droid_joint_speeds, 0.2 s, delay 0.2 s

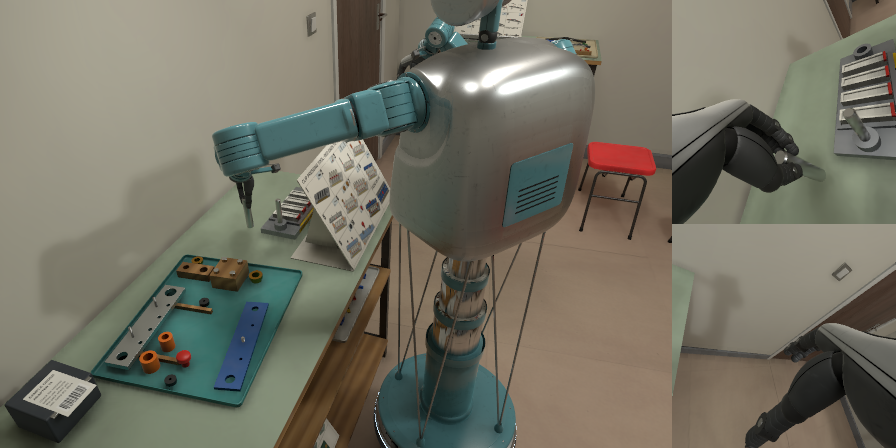R joints 49 21 -27 111 24 -108 33, 516 -180 331, 0 0 -100, 100 0 0, 96, tips 15 -12 123, 21 106 124, 4 106 125. L joints 65 78 -92 99 59 -28 30, 452 430 142, 0 1 -100, -99 15 0, 11, tips 16 -32 124, 24 -55 125, 6 -60 126. Torso joints 434. Base. Camera -749 801 898, 72 -40 -57, -50 -87 -3

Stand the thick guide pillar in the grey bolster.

[0.00, 0.00, 0.00, 0.00, 0.00, 0.00, 0.00, 0.00, 0.000, 0.000, 0.000, 0.000, 0.000, 0.000, 0.000, 0.000, 0.000, 0.14, -0.65, 0.03, -0.32, 0.52, -0.13, -0.75, 0.99, 0.000, 0.000, 0.000, 0.000, 0.000, 0.000, 0.000, 0.000, 0.000, 0.001, 0.000, 0.000, 0.00]
